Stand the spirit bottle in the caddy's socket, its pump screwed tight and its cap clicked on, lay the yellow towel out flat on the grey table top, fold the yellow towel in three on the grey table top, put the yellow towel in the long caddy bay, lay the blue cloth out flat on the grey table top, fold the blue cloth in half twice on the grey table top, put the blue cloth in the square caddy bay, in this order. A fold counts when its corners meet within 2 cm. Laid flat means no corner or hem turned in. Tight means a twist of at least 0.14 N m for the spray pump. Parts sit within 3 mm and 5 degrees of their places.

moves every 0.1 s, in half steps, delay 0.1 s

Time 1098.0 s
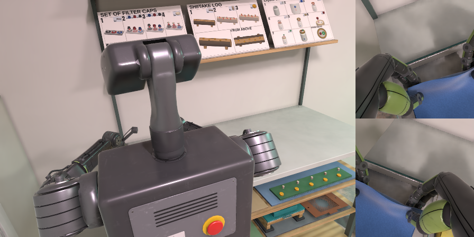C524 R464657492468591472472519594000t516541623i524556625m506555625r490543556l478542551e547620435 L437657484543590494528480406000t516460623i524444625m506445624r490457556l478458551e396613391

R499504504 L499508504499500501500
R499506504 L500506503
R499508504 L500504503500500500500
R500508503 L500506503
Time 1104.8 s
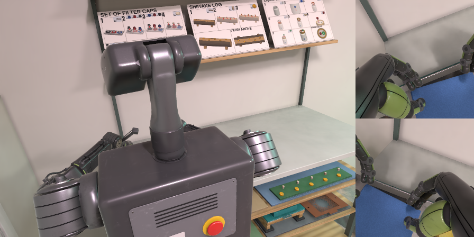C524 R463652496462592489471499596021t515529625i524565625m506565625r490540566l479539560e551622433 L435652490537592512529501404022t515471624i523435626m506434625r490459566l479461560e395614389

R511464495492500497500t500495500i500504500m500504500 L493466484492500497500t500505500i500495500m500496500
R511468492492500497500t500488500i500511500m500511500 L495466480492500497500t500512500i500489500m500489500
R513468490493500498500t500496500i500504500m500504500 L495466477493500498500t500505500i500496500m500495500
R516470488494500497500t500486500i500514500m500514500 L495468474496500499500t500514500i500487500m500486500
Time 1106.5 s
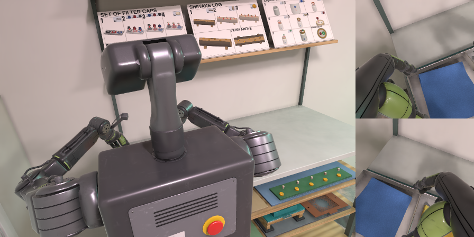C524 R473634487467591477472514595094t515492624i524601626m507601625r490540566l479539560e558613437 L432634475541591499528487405092t515508624i523403627m507399626r490459566l479461560e384605385

R491514503t500506500i500492499m500491500 L507512510t500491500i500503499m500509500
R486524505503500500500t500505500i500496500m500495500 L508520517503500500500t500496499i501503498m500504499
R481528510504500501500t500511500i500492500m500491500 L508528520504500501500t500492500m500508500
R480532511506500503500t500513500i500488500m500488500 L508532520506500503500t500489500i500506499m500512500
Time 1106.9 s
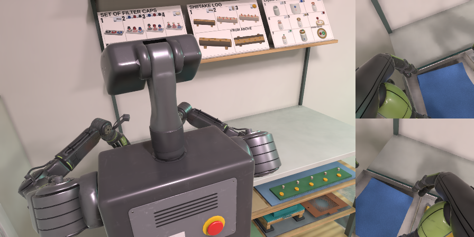C524 R471637488467591477472513595079t515499624i524593625m506593625r490540566l479539560e557614436 L433637478541591500528487405078t515499625i523407627m507407626r490459566l479461560e386606386

R481536510507500502500t500512500m500488500 L508532520506500503500t500488500i500511500m500512500
R481538510t500511500i500489500m500488500 L510534519504500501500t500489500i500512500m500512500
R483536511504500501500t500511500i500488500m500488500 L510536519506500500500t500490500i500511500m500512500
R486536511506500503500t500510500i500488500m500488500 L510538519507500502500t500490500i500512500m500512500
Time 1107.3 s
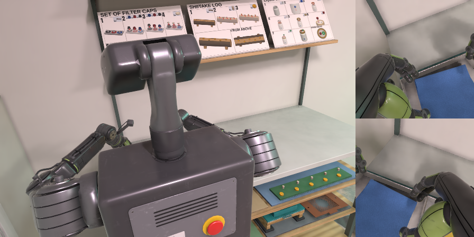C524 R467645491466592480471509595052t515513624i524581626m506580626r490540566l479539560e553617435 L435644482540592503528491405054t515487624i524418626m507420626r490459566l479461560e390610388

R487536510507500502500t500509500i500487500m500487500 L508538517507500502500t500491500i500512500m500513500
R489536508507500502500t500509500i500488500m500489500 L508538514507500502500t500491500i500513500m500512500e515512504
R489534508507502502500t500510500i500493500m500494500 L505536511507498502500t500490500i500513500m500506500
R490528504506502503500t500511500i500493500m500494500 L506528509506498503500t500489500i500506500m500506500
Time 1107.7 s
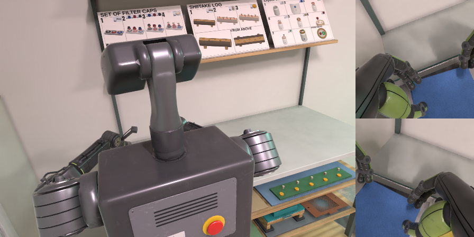C524 R464653494465592484471505596024t515525624i524564626m506564626r490540566l479539560e550621434 L436653487539592507528495404027t515476625i524433626m507436626r490459566l479461560e394613389

R491520503504500501500t500502499i499496499m500497499 L504522504504500501500t500495499i500502499m500502499
Rt500506498i499492498m500493498r500500498l500501498 Lt500496499i499504499m500506499l500500499
Rt500502499i500498499m500498499r500501500l500501500 L500502497t499497500i500503500m500502500l500499500
R500498497t500508498i500497499m500497499r500500499l500500499 Lt500496499i500502499m500502499
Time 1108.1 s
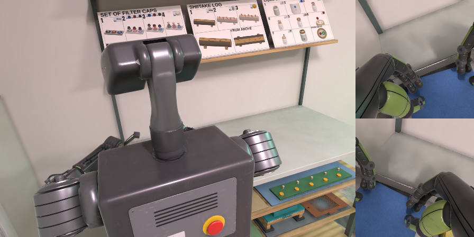C524 R462658495464592487471502596009t515533624i523557625m506558625r490540566l479539559e549623433 L437658489538592509528498404011t516467624i524440625m507441625r490459566l479461559e395615389

Rt501512497i499496499m499496498r500500497l500500497 Lt501489497i499505499m499505498r500500497l500499498
Rt501513495i499494498m499494497r500500497l501500497 Lt500499500i500501500m500501500r500501500l500501500
R501498499t500495502i500503501m500502501r500500502l500500502 L500498500t500496499i500503500m500502500r500500499l501500499
R501500499t500498501i500501500m500501501r500500502l500500502 L500500500t499505502i501498501m500497501r500500502l500500501
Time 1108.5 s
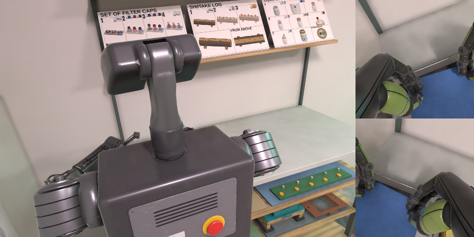C524 R462658495464592487471502596000t516544621i523553624m506553623r490540563l479540556e549623433 L437659488538592510528498404000t516459622i523445625m506446624r490460564l478460558e395615389

R503504497t500494502i500502501m501503502r500500503l500500502 L501502499m500497501l500500501
R501506496t499496502i501503501m500503501l500500501 L500506497
R501506496 L500506497
R500506497t500498501 L501506499
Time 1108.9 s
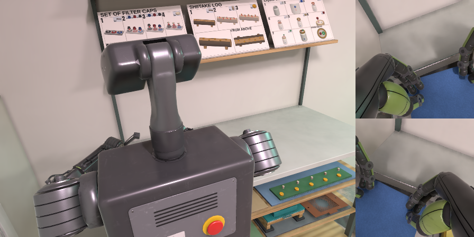C524 R462660495464592487471502596003t515538623i523556625m506556625r490540566l479539559e549623432 L437660489538592510528498404006t515463624i524443626m506443625r490460566l478461559e396616389

R500506497 L501506499
R499504499 L501506499
R499504499 L501504499
R500502497 L501502499
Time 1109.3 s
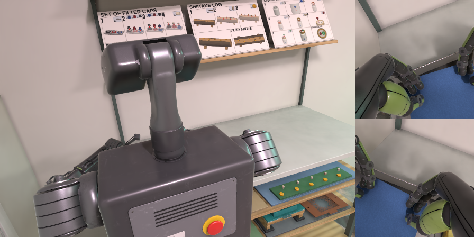C524 R462661495464592487471502596006t515536624i524558625m506557625r490540566l478539560e549624432 L437661489538592510528498404006t515464624i524443626m506443625r490460566l478461560e396616389

R501502499 L501502499
R501502499
R500502500 L500500500
L500500500
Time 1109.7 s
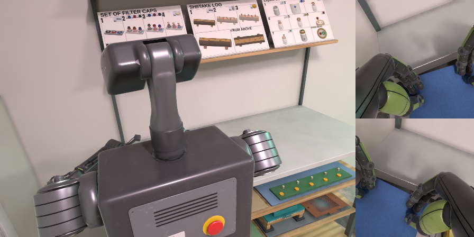C524 R462662495464592487471502596006t515536624i524558625m506557625r490540566l478539560e548624432 L437662489538592509528498404006t515464624i524443626m506443625r490460566l478461560e397617389

R500498503 L500500500
R499498504 L500500503
R497500506 L499500504
R500500506
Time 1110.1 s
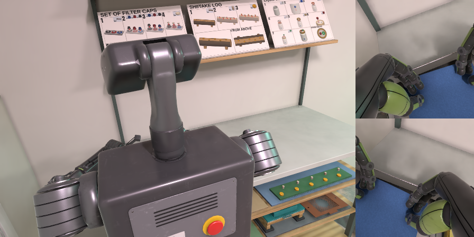C524 R462663496464592487471502596006t515536624i524558625m506557625r490540566l478539560e548624432 L437663490538592510528498404006t515464624i524443626m506443625r490460566l478461560e398617390

R501498504 L500498500
R500498503 L500498500
Rm501500501
hold
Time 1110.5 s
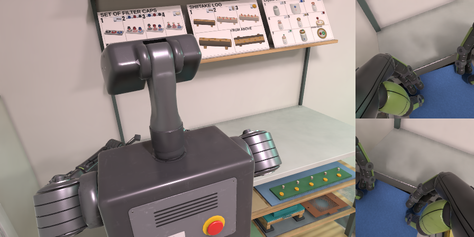C524 R461663498464592487471502596006t515536624i524558625m506557625r490540566l478539560e547623432 L437663491538592510528498404006t515464624i524443626m506443625r490460566l478461560e398616390

hold
Rm500501500 Lm500498501
R500494497 L500494497
R500486500 L500488497
R500476500t500499500m500502500 L500478497t500501500i500499500m500498500
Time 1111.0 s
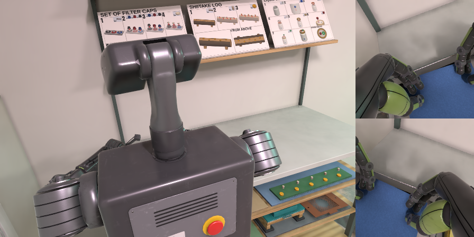C524 R461663498464592487471502596006t515536624i524558625m507557625r490540566l478539560e546623432 L437662491538592510528498404007t515464624i524443626m506442626r490460566l478461560e398616390

R500470497m500501500e503484511 L501470496m500500499
R502464493t500495500i500505500m500505500 L500464494497500500500t500506500i500494500m500496500
R506460492497500500500t500495500 L497460491t500505500m500496500
R507460490494500500500t500491500i500509500m500508500 L496458487496500499500t500509500i500491500m500492500
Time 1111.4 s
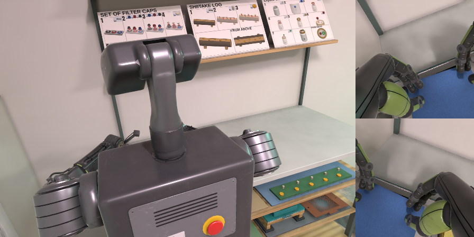C524 R462656497464592487471502596012t515533624i524560625m507561625r490540566l478539560e548621434 L437656490538592509528497404013t515467624i524440625m506439625r490460566l478461560e397614390

R511460489494500497500 L493460482494500497500t500506500m500494500
R513460485494500497500t500490500i500510500m500510500 L492460480496500499500t500509500i500491500m500490500
R514462483496500499500 L492464480496500499500t500507500i500493500
R514466483496500499500t500491500i500509500m500509500 L492466480496500499500t500509500i500491500m500491500e484480498
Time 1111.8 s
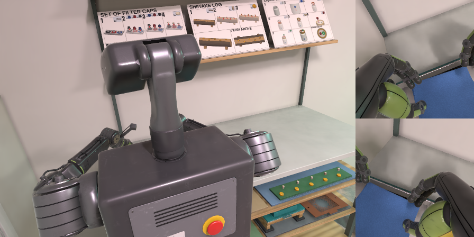C524 R464648495465592483472507596032t515523624i524570625m507571625r490540566l478539560e550618435 L435648487539592506529494404032t515476624i524430626m506429625r490460566l478461560e393611390

R516468485496500499500t500492500i500508500m500508500 L492468477496500499500t500509500i500492500m500492500
R517468483496500499500t500491500i500509500m500509500 L490470476496500499500t500509500i500492500m500492500
R519470482496498499500t500490500i500510500m500509500 L492472472496500499500t500510500i500490500m500490500
R522472482496498499500t500491500i500508500m500508500 L491470470496500499500t500508500
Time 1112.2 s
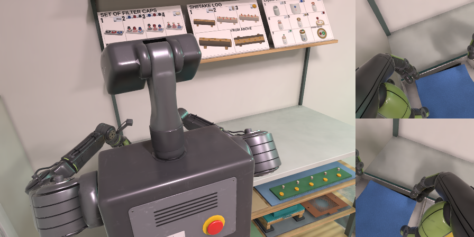C524 R467642491466592481472510595053t515513624i524581625m507581625r490540566l478539560e553616436 L433642482540592503529491405053t515487624i524419626m506419625r490460566l478461560e389608388

R524472479496500499500t500489500i500510500m500510500 L489470469t500511500i500489500m500489500
R523474478m500508500 L492472469496502499500
R523478481497500500500t500490500i500510500m499510500 L492476469t501511500i500490500m500490500
R520482483t500491500i500508500m499509500 L493480473497500500500t501509500i500492500m500491500
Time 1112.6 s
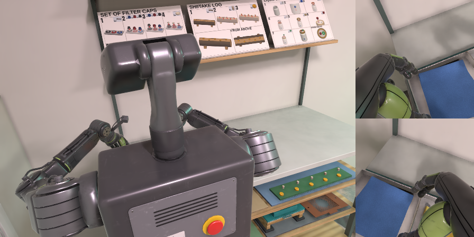C524 R472637487466592478472512595076t515501624i524592626m507593625r490540566l478539560e558614436 L431636476541591500528488405077t515499625i524407626m506407626r490460566l478461560e385606385

R517484486497500500500t500493500i500507500m500507500 L493486479497500500500t500507500i500493500
R509490489 L497490486
L497494491
hold
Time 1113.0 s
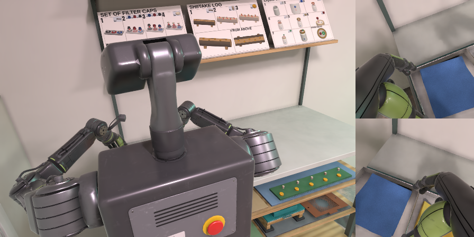C524 R475634485466591477472513595093t515493624i524601626m506601625r490540566l478539560e561614436 L430634472541591499528487405094t515507624i524398626m506400626r490460566l478461560e382605382

R501498499
L501498499
R506492494m500501500 L500494494t500501500m500499500
R510484490501500499500 L496486487500500503500
R517476483503500497500t500499500i499501500m500501500 L492474477501500504500i500499500m500498500
